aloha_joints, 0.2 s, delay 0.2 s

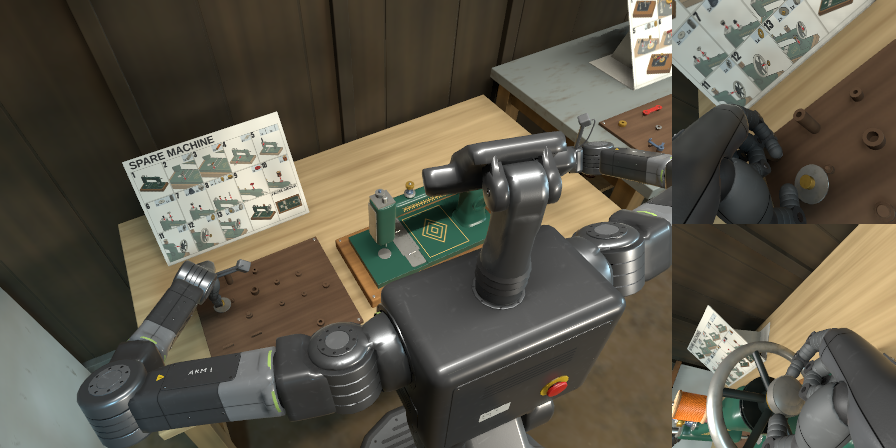R joints 66 80 -92 81 7 55 167, 452 -355 190, -5 100 0, 95 5 -31, 24, tips 16 21 107, 17 74 108, 6 45 70, -10 41 62, -21 40 56. L joints 75 76 -95 104 53 -40 46, 478 400 57, 0 0 -100, -100 0 0, 15, tips 17 -26 106, 17 -69 107, 6 -43 74, -10 -40 66, -21 -39 60. Torso joints 281. Base. Camera -276 295 1036, 64 -18 -75, -36 -93 -8
[1.314, 1.331, -1.651, 1.808, 0.929, -0.697, 0.798, 0.16, 0.017, -0.026, 0.106, 0.017, -0.069, 0.107, 0.006, -0.043, 0.074, -0.010, -0.040, 0.066, -0.021, -0.039, 0.060, 1.149, 1.396, -1.601, 1.421, 0.117, 0.958, 2.917, 0.25, 0.016, 0.021, 0.107, 0.017, 0.074, 0.108, 0.006, 0.045, 0.070, -0.010, 0.041, 0.062, -0.021, 0.040, 0.056, 0.281, 0.000, 0.000, 0.000]

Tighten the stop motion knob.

[1.314, 1.331, -1.651, 1.808, 0.929, -0.697, 0.798, 0.16, 0.017, -0.026, 0.106, 0.017, -0.069, 0.107, 0.006, -0.043, 0.074, -0.010, -0.040, 0.065, -0.021, -0.039, 0.059, 1.149, 1.395, -1.601, 1.421, 0.116, 0.958, 2.918, 0.19, 0.000, 0.025, 0.107, 0.033, 0.068, 0.107, 0.007, 0.045, 0.069, -0.010, 0.041, 0.062, -0.021, 0.040, 0.056, 0.281, 0.000, 0.000, 0.000]
